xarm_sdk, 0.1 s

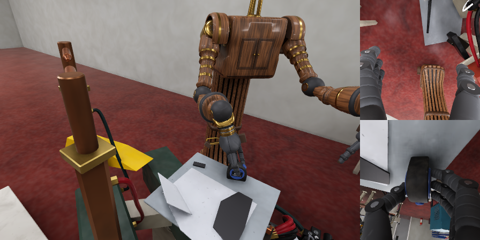R 680 -267 47, 28 31 -91, -91 38 -15, 34, tips 0 -26 144, 23 26 147, 0 26 146, -23 26 146. L 699 237 65, 0 0 -100, 0 -100 0, 126, tips 0 76 145, 23 -74 147, 0 -74 147, -23 -74 147. Camera 1209 -582 553, -87 14 -48, 14 99 4
right.set_servo_cartesian([680.1, -267.1, 46.9, -170.5, 22.7, -109.1])
right.set_gripper_position(227)
right.move_thumb(0.0, -25.7, 144.4)
right.move_index(23.0, 25.8, 146.5)
right.move_middle(0.0, 25.7, 146.3)
right.move_ring(-23.0, 25.6, 146.4)
left.set_servo_cartesian([699.1, 236.7, 64.9, -180.0, 0.1, 0.0])
left.set_gripper_position(850)
left.move_thumb(0.0, 75.8, 144.9)
left.move_index(23.0, -74.1, 146.5)
left.move_middle(0.0, -74.1, 146.5)
left.move_ring(-23.0, -74.1, 146.5)

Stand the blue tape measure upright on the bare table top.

right.set_servo_cartesian([678.1, -274.8, 62.3, -170.5, 22.7, -109.1])
right.set_gripper_position(396)
right.move_thumb(0.0, -42.7, 144.4)
right.move_index(23.0, 38.8, 146.5)
right.move_middle(0.0, 38.7, 146.3)
right.move_ring(-23.0, 38.6, 146.4)
left.set_servo_cartesian([698.9, 236.7, 65.0, -180.0, 0.0, 0.0])
